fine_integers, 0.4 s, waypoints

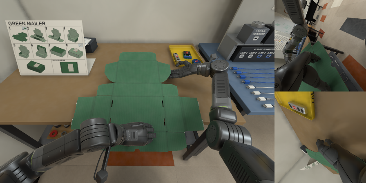R 731 -183 901, 38 85 36, 28 26 -92, 44, tips 54 89 71, 27 143 97, 4 153 103, -18 145 97, -38 121 88. L 364 -2 776, 42 -3 -91, 2 100 -3, 93, tips 15 8 124, 21 -101 126, 4 -101 125, -13 -102 122, -28 -100 104. Base. Head 0 37. Camera 164 -1 1261, 69 0 -73, 0 -100 0
73114,-18320,90144,-12093,1670,-4977,4388,5354,8901,7078,2700,14303,9689,396,15276,10320,-1789,14515,9726,-3781,12110,8787,36434,-199,77640,130,27088,-447,9346,1548,756,12444,2063,-10066,12580,418,-10114,12540,-1253,-10180,12159,-2819,-10046,10446,0,0,0,12,6448

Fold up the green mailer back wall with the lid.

72131,-13513,89335,-9955,1052,-5004,4465,5265,8987,6724,2698,14305,9685,396,15676,9820,-1798,14523,9717,-3884,12439,8380,36463,-160,77652,-60,27084,-516,9216,1701,639,12506,2098,-9973,12556,429,-10070,12547,-1252,-10184,12160,-2815,-10090,10451,17,-8,-5,16,6453
